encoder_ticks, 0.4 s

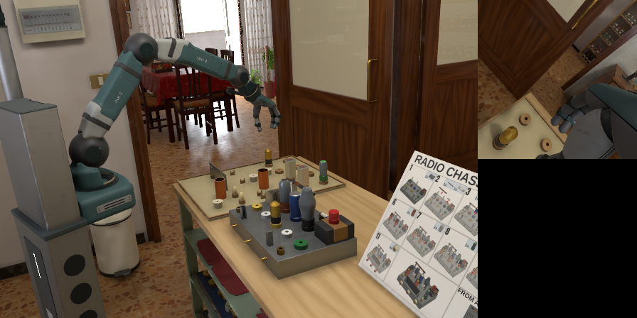R joints 12 31 86 26 -1, 700 -122 1001, -1 -1 -100, 98 -20 0, 43, tips 15 18 124, 21 76 125, 4 76 125. Torso joints 582. Base. Camera -462 -1239 1422, 64 70 -32, 72 -69 -8
2185,2399,3027,2348,2041,43,15,18,124,21,76,125,4,76,125,582,0,0,2048

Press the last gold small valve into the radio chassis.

2150,2487,3004,2280,2048,43,15,17,124,21,76,125,4,76,125,582,0,0,2048
